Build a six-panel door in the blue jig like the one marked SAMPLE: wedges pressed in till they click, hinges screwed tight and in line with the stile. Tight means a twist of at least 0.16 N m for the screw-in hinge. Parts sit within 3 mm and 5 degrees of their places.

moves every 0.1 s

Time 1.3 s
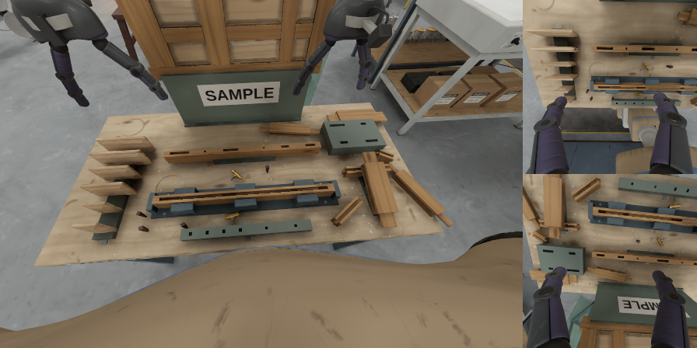C560 R539560342500600500401500486126t500426646i500574647e576488302 L433554325500600500599500514126t500575646i500426647e411484275

R500499498 L500499498
B500496500
B500487500
B500475500
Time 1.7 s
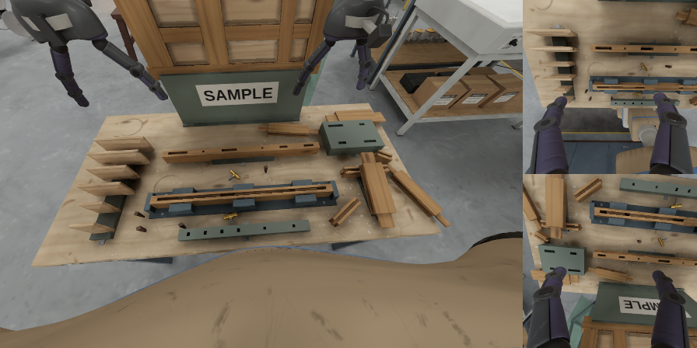C560 R539559342501600500401501486126t500426646i500574647e576488302 L434555325500600500599500514126t500575646i500426647e412484275

B500463500
B500451500
B499443500
B499436500
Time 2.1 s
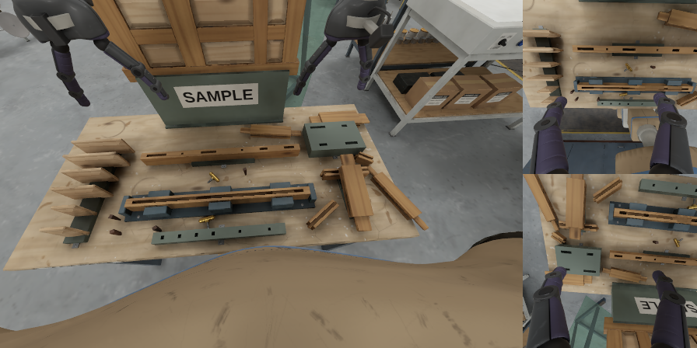C560 R539560342500600500401500486126t500426646i500574647e574488302 L434554325500600500599500514126t500575646i500426647e409484275

B500433500
B500432500
B499435500
B499440500
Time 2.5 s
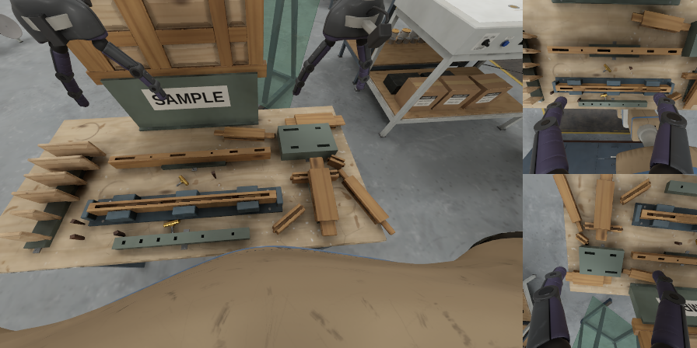C560 R539560342500600499401500486126t500426646i500574647e572488302 L433554325500600500599500514126t500575646i500426647e408484275

B500449500
B500459499
B500470499
B500483500
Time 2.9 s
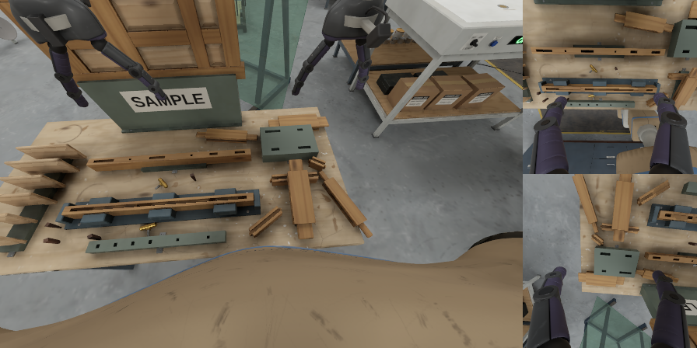C560 R538560342500600500401500486126t500426646i500574647e574488302 L433554325500600500599500514126t500575646i500426647e409484275

B500494499
B500500493
B500501485
R502499499 B500501476
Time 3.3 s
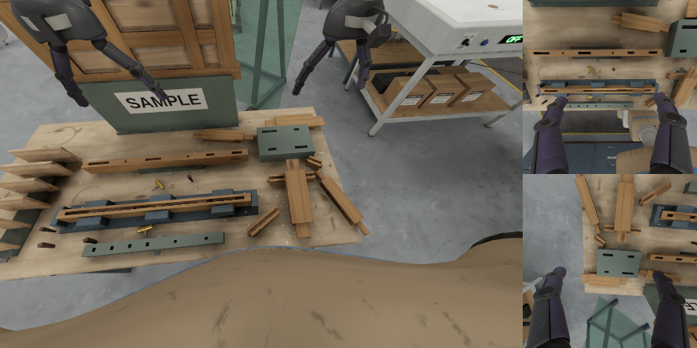C560 R539559342500600500401500486126t500426646i500574647e576488303 L433555325500600500599500514126t500575646i500426647e412484275

B500500467
B500500459
B500500453
B500501446
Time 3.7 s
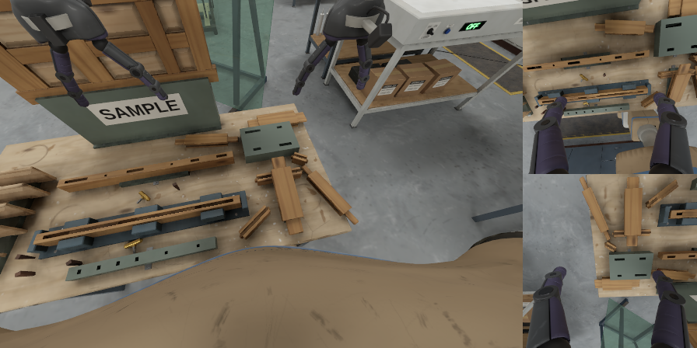C560 R539559342500600500401500486126t500426646i500574647e575488303 L433554325500600500599500514126t500575646i500426647e411484273

B500500438
B500500431
B500500426
B500500424
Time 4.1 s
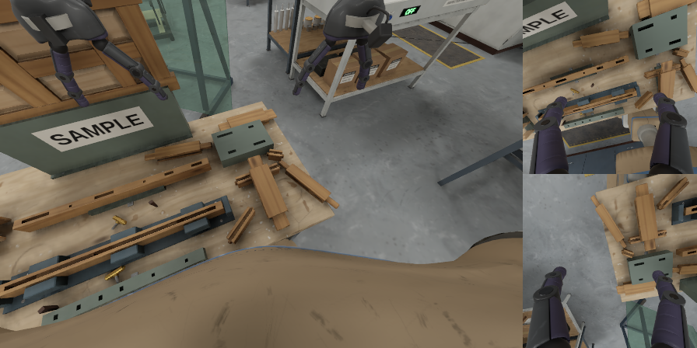C560 R539560342500600500401500486126t500426646i500574647e574488304 L433554325500600500599500514126t500575646i500426647e410484273

B500500420
B500500415
B500500414
B500500413
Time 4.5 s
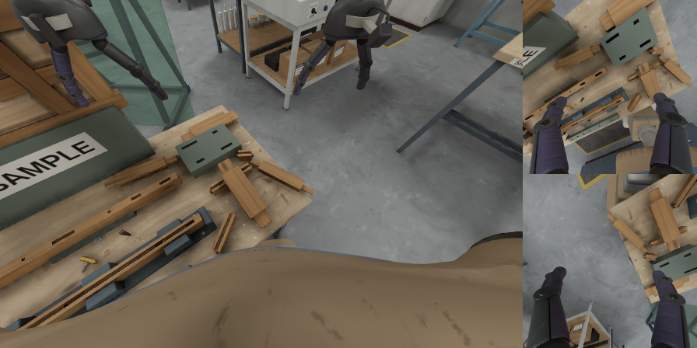C560 R539559342500600500401500486126t500426646i500574647e574488304 L433554325500600500599500514126t500575646i500426647e410484273

B500500413
B500500411
B500500415
B500500416
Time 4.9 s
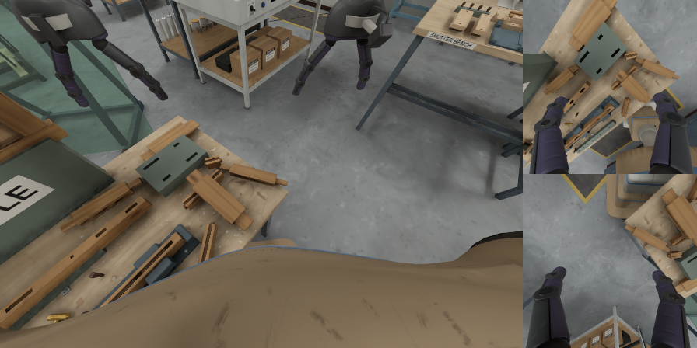C560 R539559342500600500401500486126t500426646i500574647e574488304 L433554325500600500599500514126t500575646i500426647e410484272

B500500421
B500500424
B500500429
B500500434
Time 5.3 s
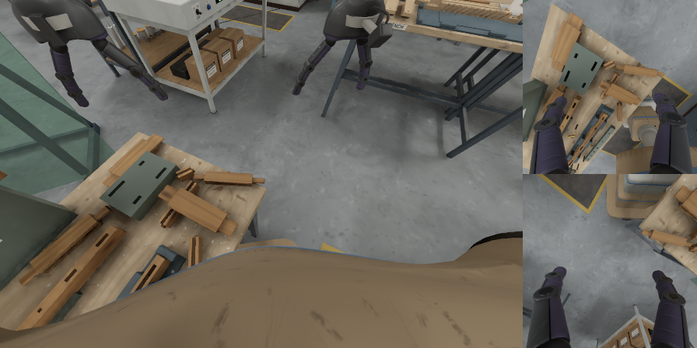C560 R539559342500600500401500486126t500426646i500574647e575488304 L433554325500600500599500514126t500575646i500426647e410484273

B500500440
B500500446
B500500455
B500500462
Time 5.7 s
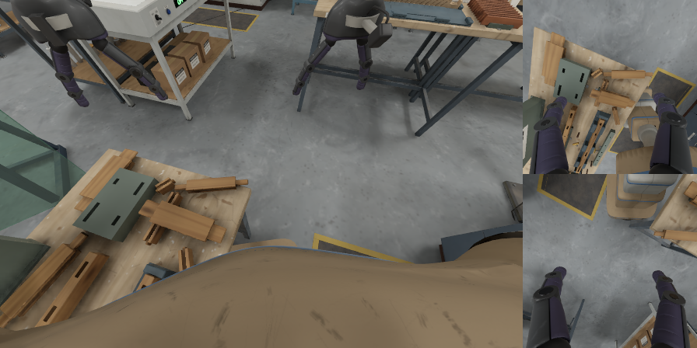C560 R539559342500600500401500486126t500426646i500574647e575488303 L433554325500600500599500514126t500575646i500426647e411484274

B500500470
B500500478
B500500486
hold
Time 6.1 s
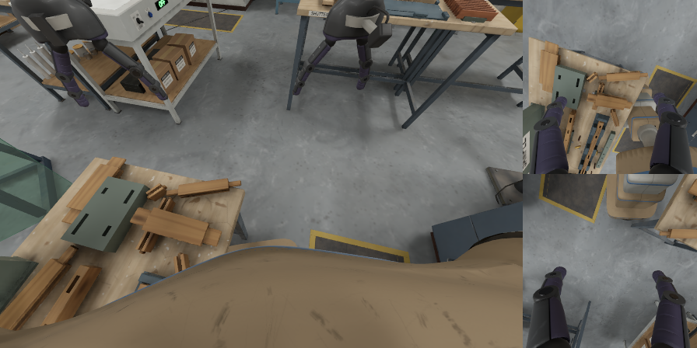C560 R539559342500600500401500486126t500426646i500574647e576488302 L433554325500600500599500514126t500575646i500426647e411484275

hold
hold
L499500498502486499500t500492500i500508500e498498498
L497503498503471499500t500488500i500512500e492497493
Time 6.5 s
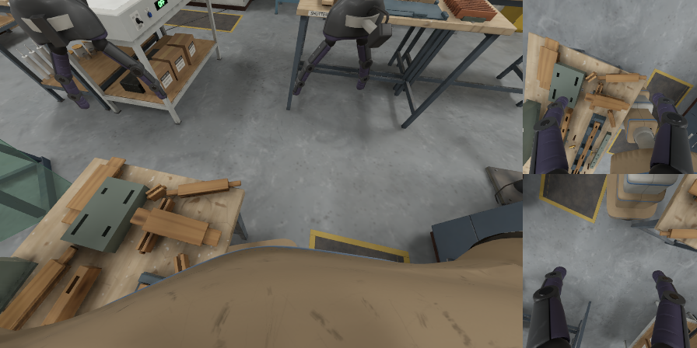C560 R539560342500600500401500486126t500426646i500574647e576488302 L433555325500600501596499527123t500570646i500430647e411484274

L490511499504462498500t500489500i500511500e485498491
L483521500504460497500t500491500i500511500e477505493
L475533501504460496500t500493500i500511500e467517498
L469541501504460495500i500511500e461528501
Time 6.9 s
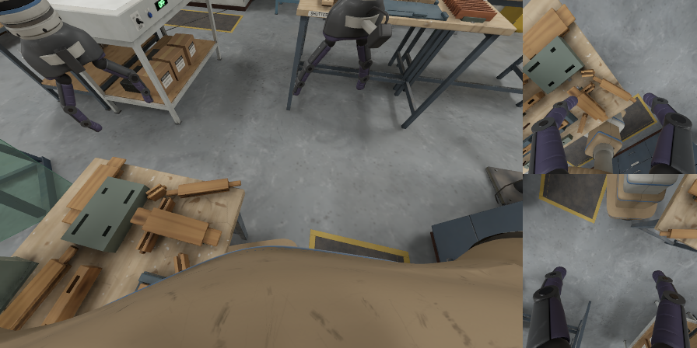C560 R539560342500600500401500486126t500426646i500574647e576488302 L425566326502600507567493574097t500558646i500445647e401486272

L465544501504460495500t500495500i500504500e459535501
L464544500504460494500t500494500i500504500
L464543500503461494500t500501500i500505500
L463543501503460494500t500492501i500521499
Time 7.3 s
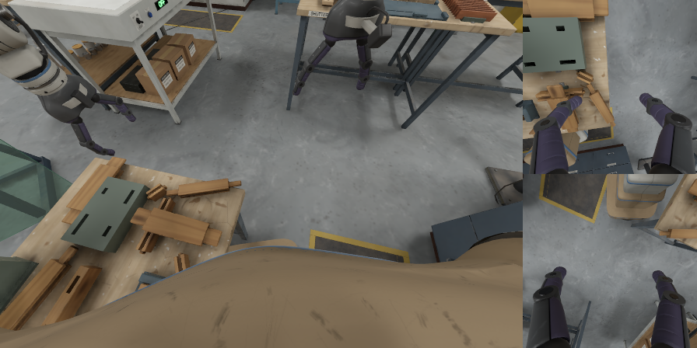C560 R539560342500600500401500486126t500426646i500574647e576488302 L410585327505599513515486598087t500554647i500451647e385500270

L462541503503460493500t500498500i500501500
L461540504503461493500t500494500i500504500
L458540505503461492500t500501499i500490500
L457537506502461492500
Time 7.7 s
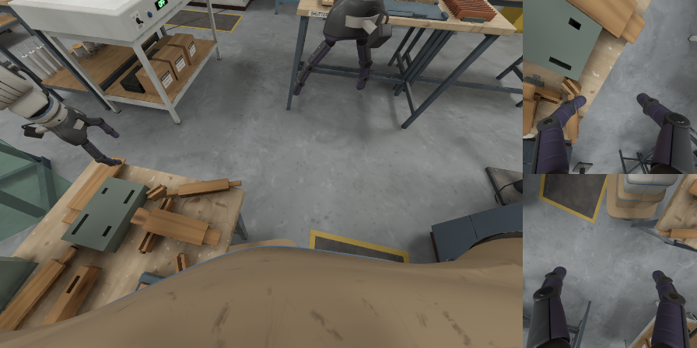C560 R539560342500600500401500486126t500426646i500574647e577488302 L393602329506598520459485590079t500550646i500454647e375514266

L455536507502460491500
L454535508503461490500
L453535509503461489500
L453533510502462489500
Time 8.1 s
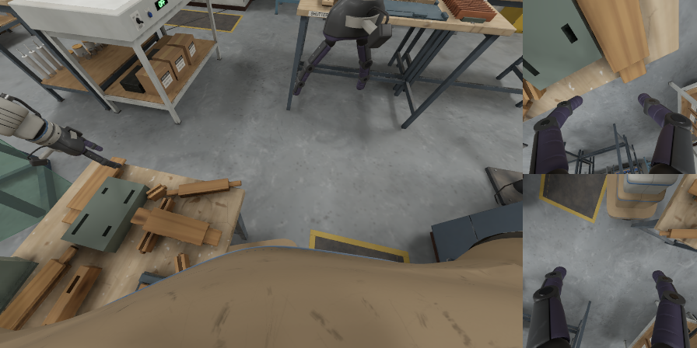C560 R539560342500600500401500486126t500426646i500574647e577488302 L374618333509596526415493553084t500551646i500450647e371527264

L457530509502465490500
L465525508502471492500
L479515504502482495500
hold
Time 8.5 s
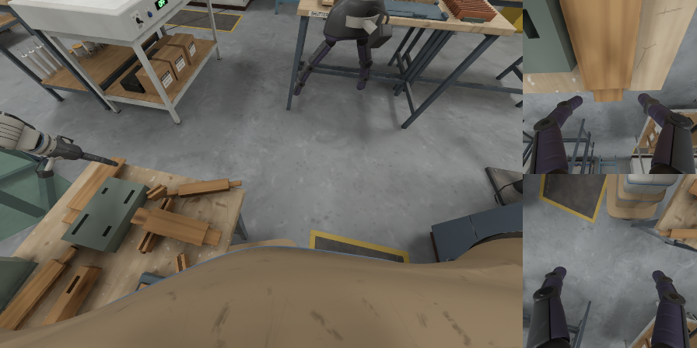C560 R539560342500600500401500486126t500426646i500574647e577488302 L361627335509595530402502521084t500551646i500450647e372536266

L501498500
hold
L502498500500500500500
hold
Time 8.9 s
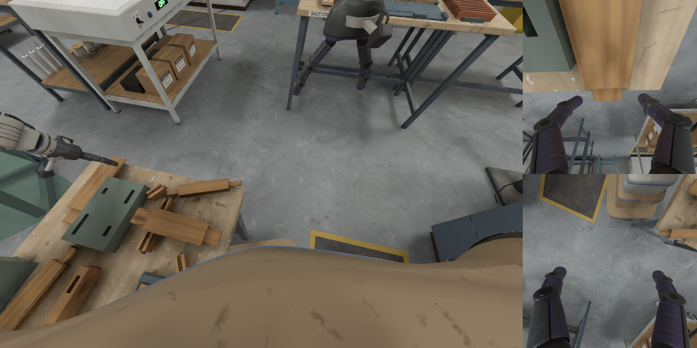C560 R539560342500600500401500486126t500426646i500574647e577488302 L361627336509595530402502521084t500551646i500450647e372536266

hold
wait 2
L502497499
L503496499
L503496499
